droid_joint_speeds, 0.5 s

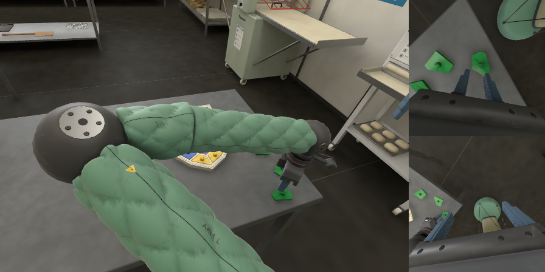R joints 101 19 -65 101 -73 115 -92, 638 67 307, 0 0 -100, 0 -100 0, 110. L joints -27 115 30 137 105 -75 -44, 512 343 52, 0 0 -100, -98 19 0, 32. Torso joints 533. Base. Camera 58 520 615, 70 15 -69, 28 -96 8

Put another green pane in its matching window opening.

[0.00, 0.00, 0.00, 0.00, 0.00, 0.00, 0.00, 0.00, -0.10, 0.03, -0.02, 0.06, -0.11, 0.09, 0.14, 0.71, -0.003, 0.000, 0.000, 0.000]
